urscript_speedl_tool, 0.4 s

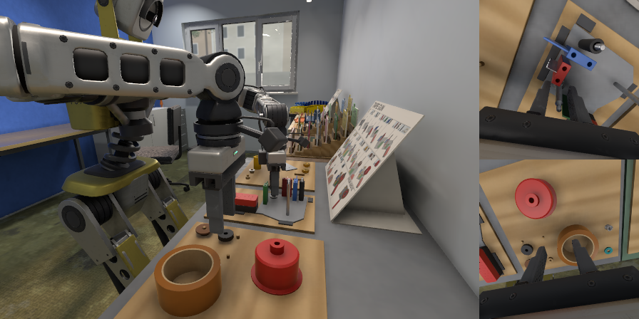R -31 200 341, 0 100 0, -29 0 -96, 44. L 93 290 644, 0 100 0, -3 0 -100, 30. Base. Camera 323, -1 30 95, 100 2 0

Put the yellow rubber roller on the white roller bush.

speedl(in_tool([0.000, 0.000, 0.000, 0.00, 0.00, 0.00]), a=5) # right
rq_move(152) # right
speedl(in_tool([-0.003, -0.017, -0.137, 0.01, -0.01, 0.00]), a=5) # left
rq_move(153) # left
set_base([0.000, 0.000, 0.000])
